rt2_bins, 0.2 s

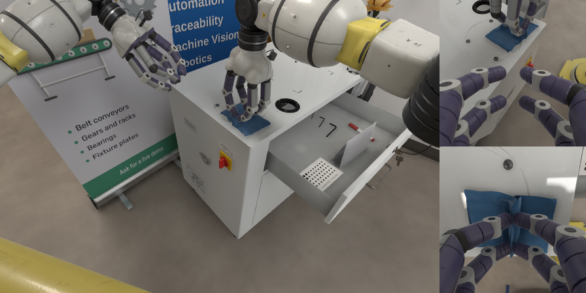R 821 131 892, 0 2 -100, -57 -82 -2, 0, tips 29 -12 235, 29 13 235, -29 11 234, -29 -14 234. L 828 399 981, 1 -70 -71, -100 -1 0, 22, tips 30 24 234, 29 -24 235, -29 -24 235, -29 24 235. Camera 149 23 1398, 67 20 -71, 29 -96 0

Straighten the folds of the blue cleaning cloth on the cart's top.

0 133 137 124 128 128 128 255 128 128 128 128 128 128 128 128 128 128 128 128 128 128 128 128 128 128 227 128 128 128 128 128 128 128 128 128 128 128 128
